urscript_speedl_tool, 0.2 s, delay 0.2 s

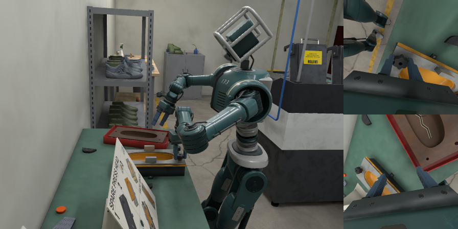R -42 532 1457, -41 90 -13, 44 32 84, 80. L 73 601 1221, 0 100 0, -94 0 -35, 36. Base. Camera 697, 2 31 95, 100 -6 0

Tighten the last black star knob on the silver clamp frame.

speedl(in_tool([0.000, 0.000, 0.000, 0.00, 0.00, 0.00]), a=5) # right
rq_move(69) # right
speedl(in_tool([0.000, 0.000, 0.000, 0.00, 0.01, 2.00]), a=5) # left
rq_move(254) # left
set_base([0.000, 0.000, 0.00])
